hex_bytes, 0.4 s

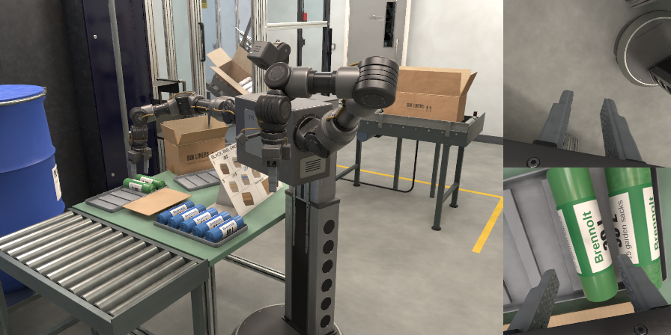R -558 718 2055, -9 99 6, 59 0 81, 62. L 51 435 1125, 0 100 0, 17 0 99, 30. Base. Camera 826, -1 32 95, 100 2 0

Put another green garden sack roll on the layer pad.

7DB80F98D8058027E46F4800800800800800800B9B800800800
